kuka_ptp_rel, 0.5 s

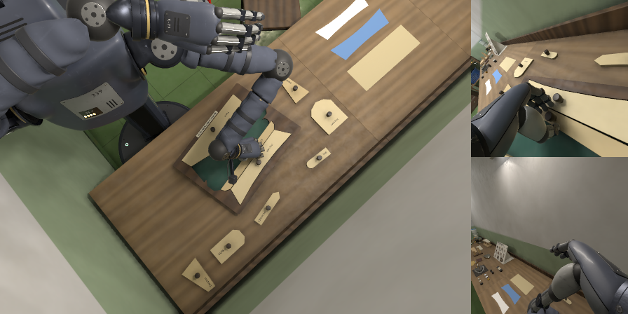R joints 148 -9 -78 85 -84 36 -77, 210 352 699, -25 73 -64, 79 54 30, 96, tips 15 -12 123, 21 106 124, 4 106 125, -13 107 122, -28 104 102. L joints 49 61 -91 119 31 -101 146, 372 357 39, 1 3 -100, -20 -98 -3, 33, tips 15 -23 124, 22 -71 125, 4 -70 126, -12 -71 121, -28 -72 109. Torso joints 790. Camera 524 212 1181, -15 8 -99, 43 91 1

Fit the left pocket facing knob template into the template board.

R: PTP_REL {A1 0.03, A2 0.01, A3 0.00, A4 0.03, A5 -0.01, A6 0.00, A7 0.05}
L: PTP_REL {A1 1.58, A2 1.78, A3 1.75, A4 3.41, A5 2.01, A6 -2.61, A7 -1.13}
L: GRIP(32.7)
